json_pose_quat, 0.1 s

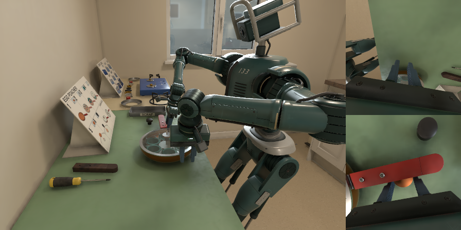R 405 -178 18, 24 0 -97, 0 -100 0, 49. L 399 309 134, -2 -26 -97, 100 -9 0, 22. Base. Camera 522 859 514, -13 -91 -38, -99 14 0
{"right": {"position": [0.405, -0.178, 0.018], "rotation": [0.000, 0.993, -0.001, 0.121], "gripper": 0.049}, "left": {"position": [0.399, 0.309, 0.134], "rotation": [0.089, 0.731, 0.670, -0.096], "gripper": 0.022}, "base": [0.000, 0.000, 0.000]}

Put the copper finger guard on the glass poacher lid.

{"right": {"position": [0.388, -0.178, 0.024], "rotation": [0.000, 0.993, -0.001, 0.122], "gripper": 0.040}}
